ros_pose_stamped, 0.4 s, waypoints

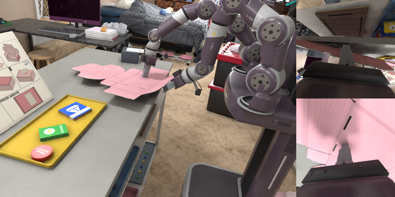R 572 -112 822, 12 8 -99, -55 84 0, 0. L 423 34 840, 69 -23 -69, 31 95 0, 0. Base. Camera 287 979 1283, 20 -86 -47, -96 -27 10
right_pose: {position: {x: 0.5716, y: -0.1124, z: 0.8220}, orientation: {x: -0.286, y: 0.955, z: 0.020, w: 0.071}}
right_gripper: {position: 0.0000}
left_pose: {position: {x: 0.4227, y: 0.0340, z: 0.8398}, orientation: {x: 0.145, y: 0.907, z: -0.063, w: 0.391}}
left_gripper: {position: 0.0000}
base: {forward: 0.0000, left: 0.0000, turn_left: 0.000}

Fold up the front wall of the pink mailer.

right_pose: {position: {x: 0.5688, y: -0.1125, z: 0.8165}, orientation: {x: -0.286, y: 0.956, z: 0.022, w: 0.067}}
left_pose: {position: {x: 0.4427, y: 0.0315, z: 0.8488}, orientation: {x: 0.147, y: 0.906, z: -0.063, w: 0.392}}
